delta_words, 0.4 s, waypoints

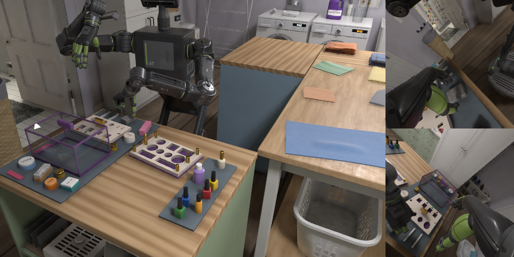R -415 412 1262, 0 100 0, -32 0 -95, 96, tips 15 -12 123, 21 106 124, 4 106 125, -13 107 122, -28 104 102. L -284 641 1251, 0 100 0, 78 0 -62, 54, tips 15 -13 125, 23 -82 126, 6 -82 126, -10 -40 66, -21 -39 60. Base. Camera 698, 0 50 87, 100 -1 0

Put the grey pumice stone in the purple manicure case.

R right 0 L right 2 down 20 tipaway 0 close 1t500501500i500500500m500499499r500500500l500500500
